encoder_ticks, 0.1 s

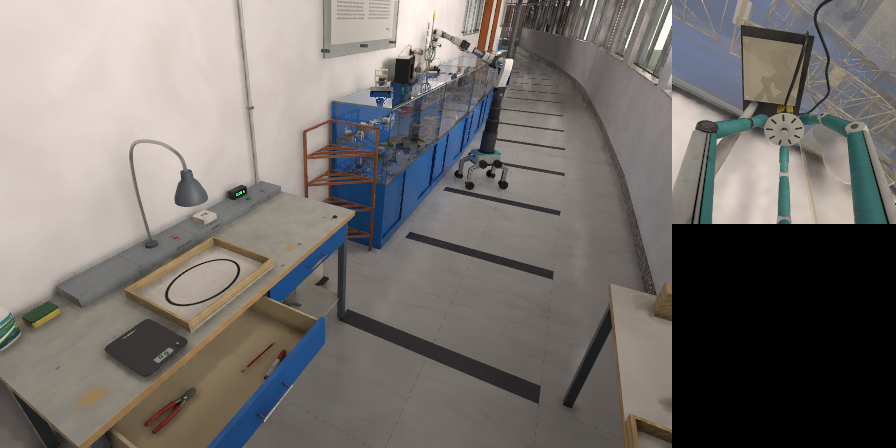R joints 115 -2 87 61 78 98 61, 668 -491 1326, 17 -2 -98, 53 85 7, 53, tips 0 -33 199, 28 17 199, -28 17 199. Torso joints 456. Base. Camera 2048 4100 1778, -6 -87 -49, -100 7 1
3354,2028,3038,2745,2938,3168,2745,53,0,-33,199,28,17,199,-28,17,199,456,0,0,2048

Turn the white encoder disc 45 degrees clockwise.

3353,2026,3036,2745,2938,3169,2762,39,0,-31,199,26,15,198,-26,15,198,456,0,0,2048
